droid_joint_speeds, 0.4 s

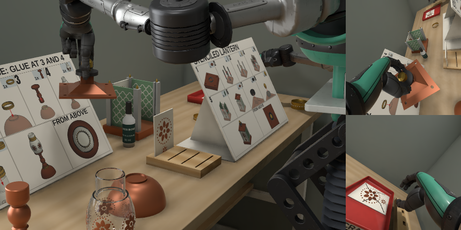R joints 3 34 30 68 99 -36 -75, 510 -596 97, 62 -2 -79, 79 -3 62, 36, tips 15 21 124, 24 72 125, 6 72 126, -10 40 66, -21 39 59. L joints 73 56 -63 87 96 -66 -30, 558 232 258, 0 0 -100, -58 82 0, 43, tips 15 -17 124, 24 -76 126, 5 -74 125, -10 -43 56, -22 -42 51. Torso joints 303. Camera -162 1192 525, 43 -85 -30, -89 -46 2

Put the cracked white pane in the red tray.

[0.12, -0.13, 0.13, -0.09, -0.26, -0.14, -0.02, 0.63, 0.000, 0.000, 0.000, 0.000, 0.000, 0.000, 0.000, 0.000, 0.000, 0.000, 0.000, 0.000, 0.000, 0.000, 0.000, -0.16, -0.06, -0.08, -0.13, -0.01, 0.16, -0.12, 0.70, 0.000, 0.000, 0.000, 0.000, 0.000, 0.000, 0.003, 0.002, 0.000, 0.000, 0.000, 0.000, 0.000, 0.000, 0.000, 0.085]
